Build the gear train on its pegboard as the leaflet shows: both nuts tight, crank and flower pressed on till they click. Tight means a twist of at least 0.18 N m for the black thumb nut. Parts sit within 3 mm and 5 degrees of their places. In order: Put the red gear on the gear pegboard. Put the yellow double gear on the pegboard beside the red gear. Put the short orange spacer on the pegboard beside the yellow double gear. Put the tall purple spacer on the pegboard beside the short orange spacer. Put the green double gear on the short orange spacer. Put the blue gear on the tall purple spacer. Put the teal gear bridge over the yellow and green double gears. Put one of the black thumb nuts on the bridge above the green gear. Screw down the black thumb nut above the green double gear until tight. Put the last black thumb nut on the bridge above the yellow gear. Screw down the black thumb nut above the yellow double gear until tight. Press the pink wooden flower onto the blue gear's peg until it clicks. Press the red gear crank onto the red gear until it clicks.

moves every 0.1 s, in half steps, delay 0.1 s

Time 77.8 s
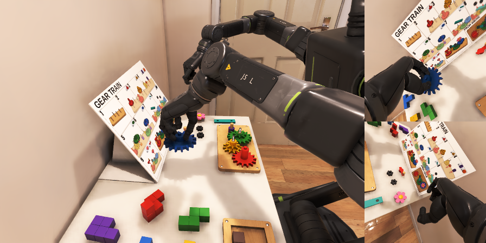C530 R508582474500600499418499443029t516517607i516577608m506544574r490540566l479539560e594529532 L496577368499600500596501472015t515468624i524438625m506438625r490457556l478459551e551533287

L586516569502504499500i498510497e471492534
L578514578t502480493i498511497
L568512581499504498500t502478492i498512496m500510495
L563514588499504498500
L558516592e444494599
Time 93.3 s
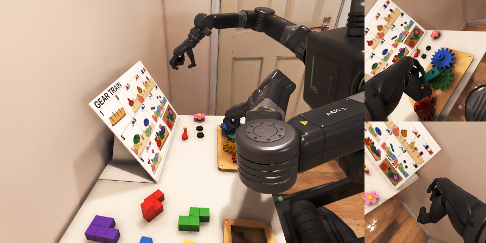C530 R496572495500600499403499476029t516517607i516577608m506544574r490540566l479539560e593525530 L542602406500600500582500443010t518471607i518437608m506455562r490457556l478458551e532556318

hold
L502500499501502502500
L499502498503506503500
L500504497
L502506499
L503508500
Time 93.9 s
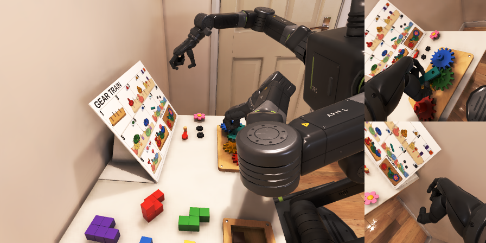C530 R496572495500600499403499476029t516517607i516577608m506544574r490540566l479539560e593525530 L541603406499600501581501441010t518471607i518437608m506455562r490457556l478458551e532557317

L502510499
L502508499
L502506499
L502506499
L502506499t499493497i502509496
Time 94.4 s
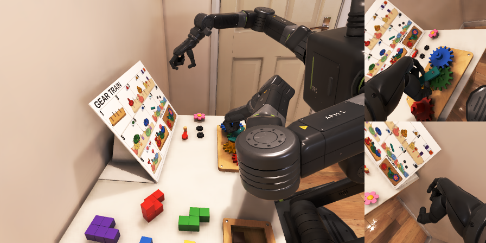C530 R496572495500600499403499476029t516517607i516577608m506544574r490540566l479539560e593525530 L541605406499600501581501441010t518471607i518437608m506455562r490457556l478458551e533559317

L502508499t500497499i501503499
L502508499t500501500i500499500
Lt500502500
Lt500503500i499498500
Lt500503500i500498500
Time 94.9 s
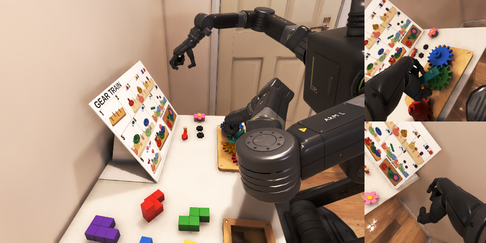C530 R496572495500600499403499476029t516517607i516577608m506544574r490540566l479539560e593525530 L541607407499600501581501441013t518473607i518435608m506455562r490457556l478458551e533560317

Lt499506500i499493499m500501502r500501501l500501501
Li499493499m500501506r500501502
Lr500502506l501502505
L500494497m500500506r500501504l501501503
L500476497m500500506r500502507l501501506e497480500
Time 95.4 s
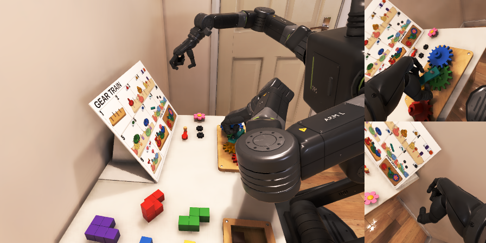C530 R496572495500600499403499476029t516517607i516577608m506544574r490540566l479539560e593525530 L541607407499600501581501441022t517479607i517428608m506456568r490459560l478460554e533560317

L503460497t500500499r500501505l500501504e494468502
L504470499m500500504l500501504
L503488497r500500502
hold
hold
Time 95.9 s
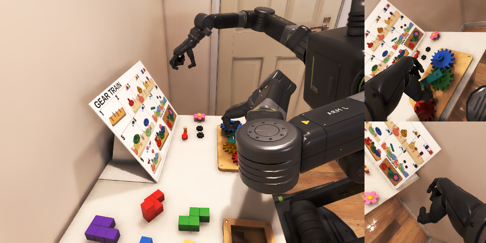C530 R496572495500600499403499476029t516517607i516577608m506544574r490540566l479539560e593525530 L541602406499600501581501441022t517479606i517427608m506456574r490460566l478461559e532556318

hold
Lt500502505i499497506
Lt501510513i498487514
Lt500522517i498475516
Lt500529512i500472509
L502498499t500523504i501482502
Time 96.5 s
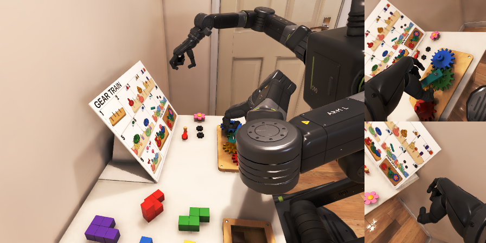C530 R496572495500600499403499476029t516517607i516577608m506544574r490540566l479539560e593525530 L541602406499600501581501441047t517494622i514407624m506456574r490460566l478461559e532556318

Lt498512500i501492499
Lt498505499
hold
L500494500t499495501i500503501
L495472504t500493501i500508502
L484450513t500489501i500511502
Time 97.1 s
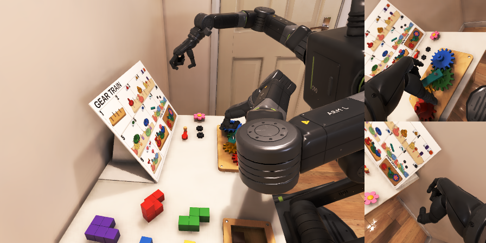C530 R496572495500600499403499476029t516517607i516577608m506544574r490540566l479539560e593525530 L541601406499600501581501441071t515511623i515394624m506456574r490460566l478461559e532555318

L463452537500498500500t500487501i500512501
L443470564t500488500i500512500
L432490578502498499500t500489500i500510500e483488562
L428500579500496500500t500489500i500510500
L426508577500496500500t500488500i500511500
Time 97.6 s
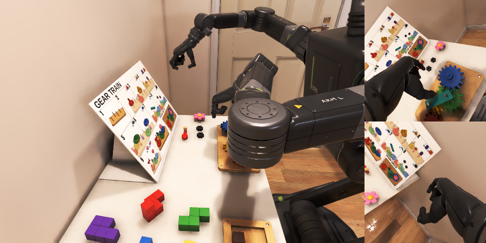C530 R496572496500600499403499476029t516517607i516577608m506544574r490540566l479539560e593525530 L530593419500600501581500442044t515494625i515413626m506456574r490460566l478461559e529550328

L432516575500496500500t500489500i500511500
L440542566t500501500i500501500
L453562553501496502500t500495499i500506499m500500499r500500499
L473562530t500501500i500503500m500501500r499500500
L492548509t500496500i500505500e504524512
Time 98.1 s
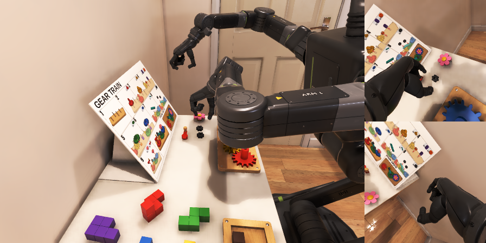C530 R496572496500600499403499476029t516517607i516577608m506544574r490540566l479539560e593525530 L513602438501600499583499445029t515484625i515423626m506456574r490460566l478461559e527554345

L502528499t500497500i500503500
Lt501488498i501511498m500500498r500500498l501500499
Lt500499500i500502500m500499500r501500500l501500500
Lt500501500i500498500
Li499494501l500500501
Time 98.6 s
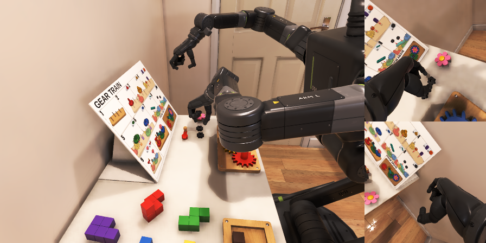C530 R496572495500600499403499476029t516517607i516577608m506544574r490540566l479539560e593525530 L511608440500600500584500445014t516475624i516434625m506457573r490460565l479461559e528558346

hold
L500500497
L500512497
L500524497
L500526497
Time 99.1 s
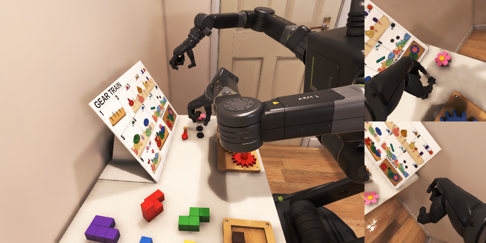C530 R496572495500600499403499476029t516517607i516577608m506544574r490540566l479539560e593525530 L511610440500600500584500445022t515479624i515428626m506456574r490460566l479461560e528558346

L502520499t500497500i500504500
L502512499t500495500i500506500
L503506497i500506500
Lt500496500i500506500
Lt500497500i500506500
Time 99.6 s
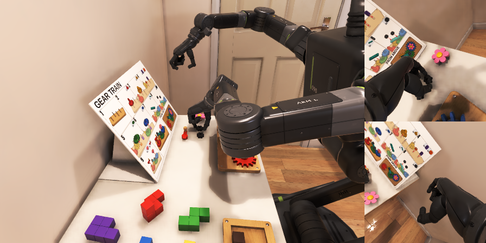C530 R496572495500600499403499476029t516517607i516577608m506544574r490540566l479539560e593525530 L511615439500600500584500445015t515475624i515433626m506456574r490460566l479461560e529562346

Lt500497500i501506500
Lt499500500i500503499
Lt500492498i501509497m500500499r500500499l500500499
L502498499t501484496i502515495m500500497r500500497l501500497
L502494499t502479494i503519493
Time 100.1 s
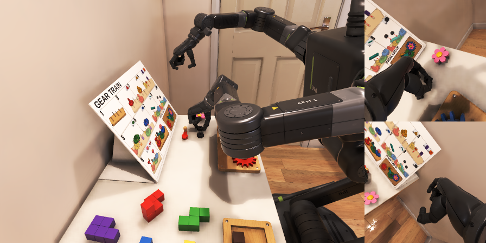C530 R496572495500600499403499476029t516517607i516577608m506544574r490540566l479539560e593525530 L511615439500600500584500445012t515474624i515438625m506456574r490460566l479461559e529562346

L503470500m500500497r500500497
L507442497t502479494i503519493m500500497r500500497l501500497e494466499
L526426481500496500500m500500497e494458489
L546424465500492500500m500500497r500500497e494460479
L565442450500488500500m500500497r499500497l500500498e497472474
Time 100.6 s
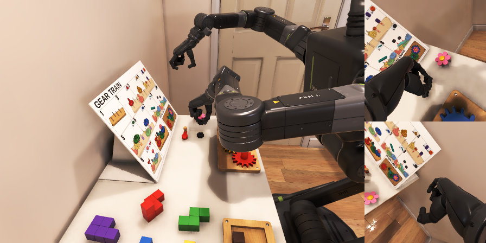C530 R496572496500600499403499476029t516517607i516577608m506544574r490540566l479539560e593525530 L513605438500600500584500446010t515472624i515438625m507456569r491460561l480461555e528556345

L576464438500484500500e499484473
L582476433499484498500m500500497r500499498l500499498e500490474
L584482432499484498500e501494482
L581484435499484498500m500500497r500499499l500499499
L578490440499486498500e499486496
